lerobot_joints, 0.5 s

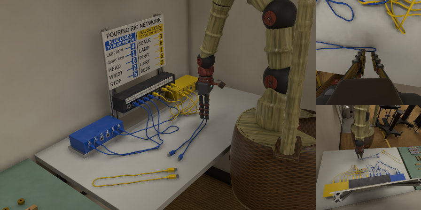R joints 29 8 36 117 0 19 -27, 379 -190 81, 0 0 -100, -2 -100 0, 21. Torso joints 252. Base. Camera -66 1212 864, 40 -80 -44, -90 -42 -6
{"j1.pos": 28.6, "j2.pos": 8.4, "j3.pos": 35.8, "j4.pos": 116.6, "j5.pos": 0.0, "j6.pos": 19.1, "j7.pos": -27.3, "grip.pos": 16, "t1.pos": 252.0, "forward.pos": 0.0, "left.pos": 0.0, "turn_left.pos": 0.0}

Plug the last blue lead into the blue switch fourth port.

{"j1.pos": 28.0, "j2.pos": 11.7, "j3.pos": 36.1, "j4.pos": 113.4, "j5.pos": 0.0, "j6.pos": 18.7, "j7.pos": -27.1, "grip.pos": 16, "t1.pos": 252.0, "forward.pos": 0.0, "left.pos": 0.0, "turn_left.pos": 0.0}
